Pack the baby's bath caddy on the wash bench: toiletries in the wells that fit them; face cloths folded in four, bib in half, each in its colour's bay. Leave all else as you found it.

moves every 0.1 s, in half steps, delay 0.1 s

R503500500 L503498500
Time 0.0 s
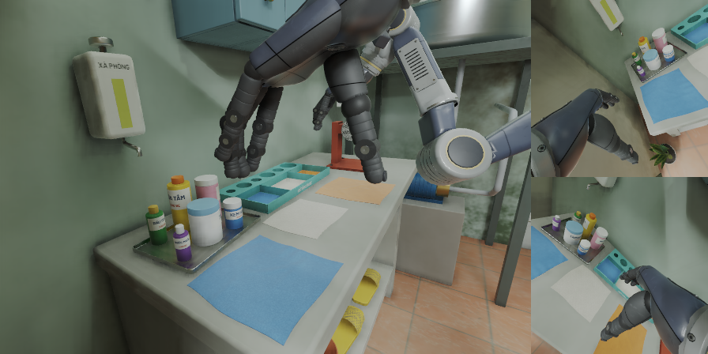C517 R547519411501600500410501545096t515488623i521606624m504606625r487607622l472604602e587532365 L509515305500600500590500456096t515512623i521394624m504394625r487393622l472396602e544527249

L506512511e502502494
L515532529e507504483
L523550541e511504475
R503498503 L529562546e512500471
L529570549e511500475
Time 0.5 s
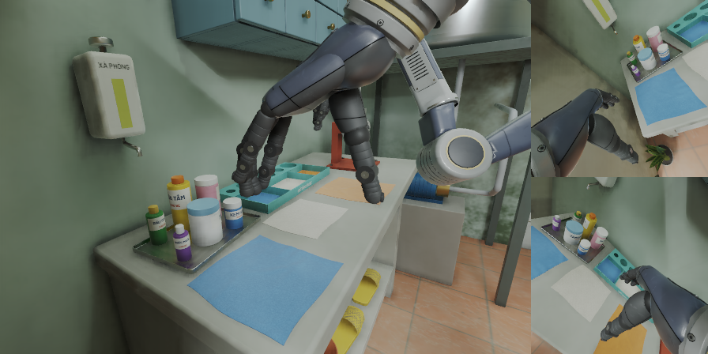C517 R547519411501600500410501545096t515488623i521606624m504606625r487607622l472604602e587532365 L513524312500600500590500456096t515512623i521394624m504394625r487393622l472396602e545527246

L529572549e507514492
L527570551
L526568552
L529568552
L532568552
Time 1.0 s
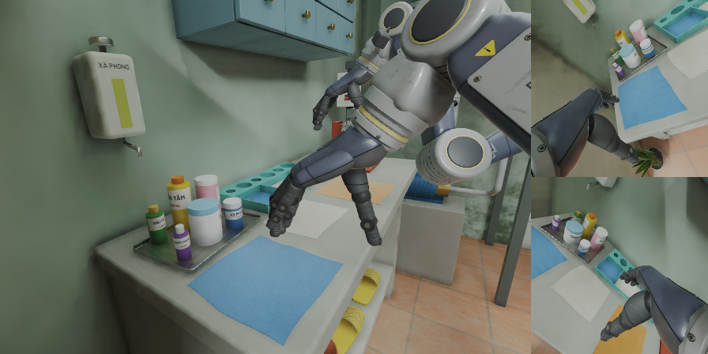C517 R547519411501600500410501545096t515488623i521606624m504606625r487607622l472604602e587532365 L520544326500600500590500456096t515512623i521394624m504394625r487393622l472396602e547532246

L530562548e502528525
L525552538
L516532524
L508512509
hold
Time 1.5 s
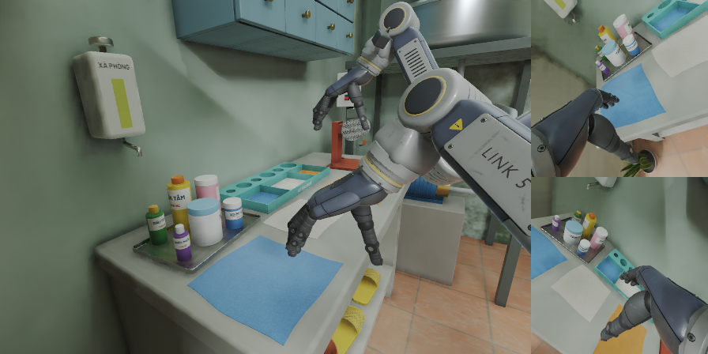C517 R547519411501600500410501544096t515488623i521606624m504606625r487607622l472604602e587532365 L525558336500600500590500456096t515512623i521394624m504394625r487393622l472396602e547540253

hold
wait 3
L502496501
hold
L503498500
hold
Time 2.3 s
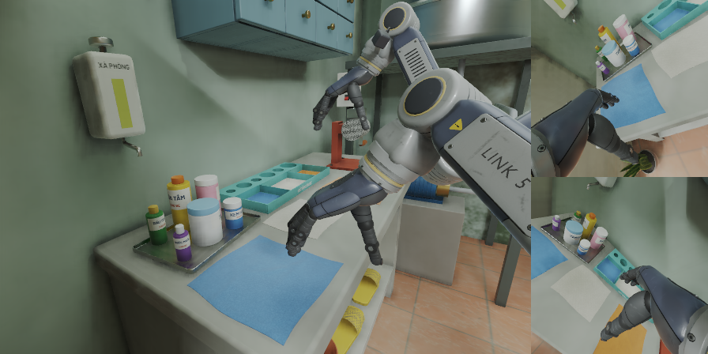C517 R547519411501600500410501544096t515488623i521606624m504606625r487607622l472604602e587532365 L525558336500600500590500456096t515512623i521394624m504394625r487393622l472396602e547540253

hold
R503498500 L503498500
R503492500e500494500 L503490500e499492502
R503480500e500482500 L502478501e499480502
R503468500e500468500 L502468501e500468500
R503458500e499460502 L503458500e499460502
R503450500e497454503 L503450500e496456505
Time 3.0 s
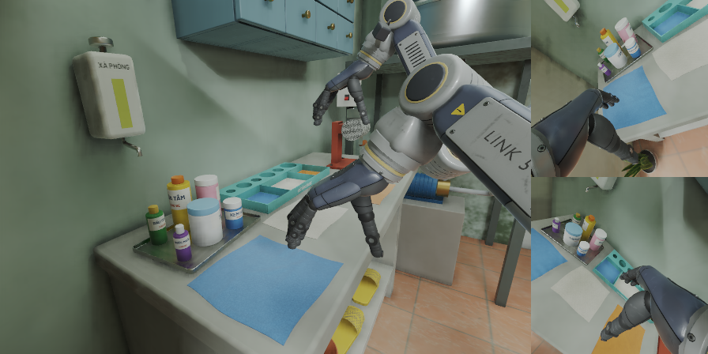C517 R547514411501600500410501544096t515488623i521606624m504606625r487607622l472604602e587527365 L525554336500600500590500456096t515512623i521394624m504394625r487393622l472396602e547536253

R503454500e497456503 L503454500e497460503
R502462501e502464501 L503462500e500464503
R502464501e502464501 L503464500e502464501
R503460500e500462500 L502462501e500460500
R503458500e500460500 L503460500e499460502
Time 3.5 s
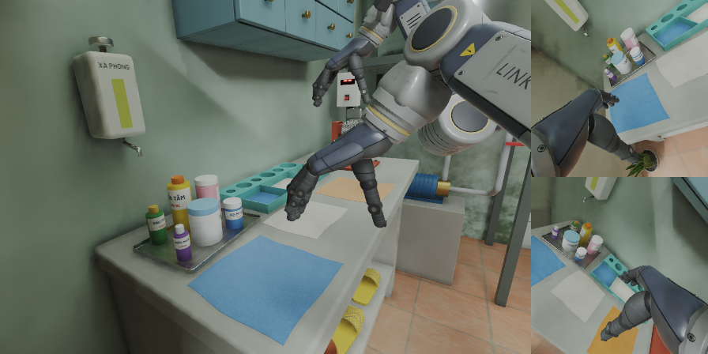C517 R547502411501600500410501545096t515488623i521606624m504606625r487607622l472604602e587516366 L525542336500600500590500456096t515512623i521394624m504394625r487393622l472396602e547525253

R503462500e500464500 L503460500e502464501
R504460501e500462500 L503458500e500460503
R504458501e500460500 L502458501e499460502
R503460500e500462500 L502460501e500462500
R503462500e502462501 L503462500e500462500
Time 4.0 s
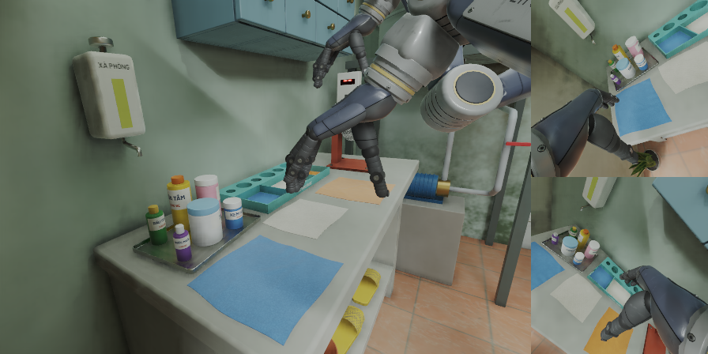C517 R547491411501600500410501544096t515488623i521606624m504606625r487607622l472604602e586504366 L525530336500600500590500456096t515512623i521394624m504394625r487393622l472396602e546513253

R503462500e502464501 L503462500e500462500
R503462500e500462500 L503460500e500462500
R503464500e500464500 L503462500e502464501
R503470500e503470500 L503470500e504466498
R503482500e503482500 L503484500e504478498
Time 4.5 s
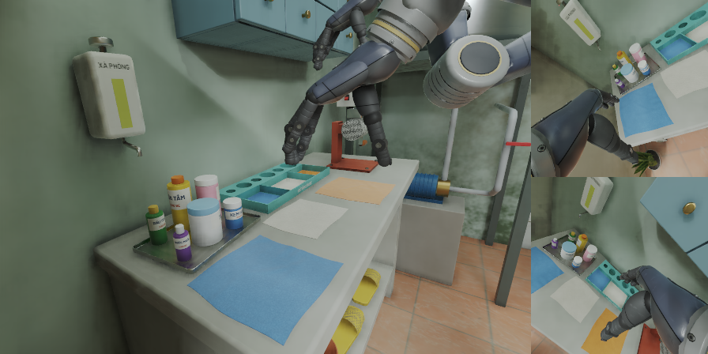C517 R547481411501600500410501544096t515488623i521606624m504606625r487607622l472604602e587494365 L525520336500600500590500456096t515512623i521394624m504394625r487393622l472396602e547503253

Re501494498 L502494501
R502498501
hold
hold
hold
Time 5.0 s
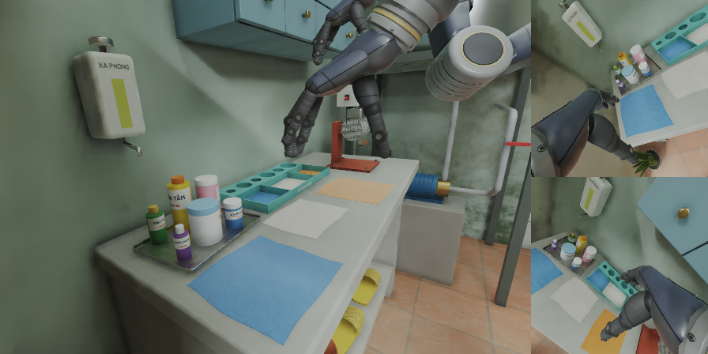C517 R547479411501600500410501544096t515488623i521606624m504606625r487607622l472604602e587492365 L525518336500600500590500456096t515512623i521394624m504394625r487393622l472396602e547500253

B501500502
B506498511
B513496525
B521494539
B528492550
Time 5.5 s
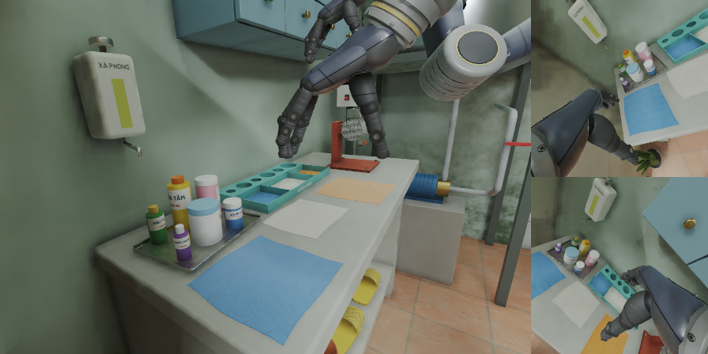C517 R539478407500600500408500540096t515488623i521606624m504606625r487607622l472604602e583491365 L522517331500600500592500461096t515512623i521394624m504394625r487393622l472396602e547500251

B533491560
B536491567
B537490570
B537490570
B536491567
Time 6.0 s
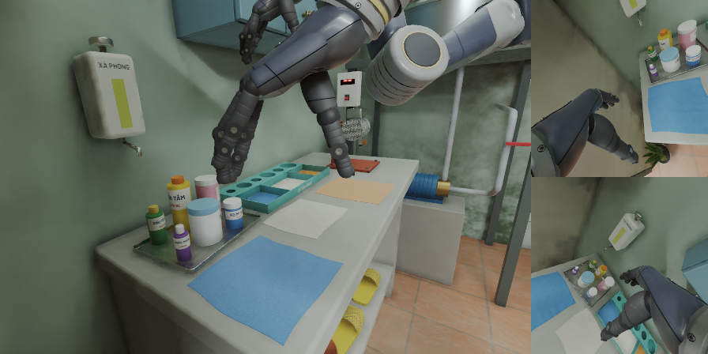C517 R499479386501600500401501513096t515488623i521606624m504606625r487607622l472604602e552491356 L503518308500600500599500487096t515512623i521394624m504394625r487393622l472396602e551500237

B533492561
B528492552
B522494541
B514496527
L507496501 B506498513
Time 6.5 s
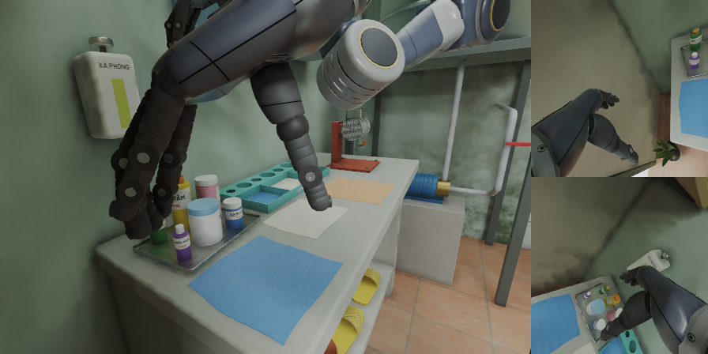C517 R478479367501600500400501496096t515488623i521606624m504606625r487607622l472604602e536491347 L495518291500600500600500505096t515512623i521394624m504394625r487393622l472396602e555500229

hold
hold
hold
hold
hold
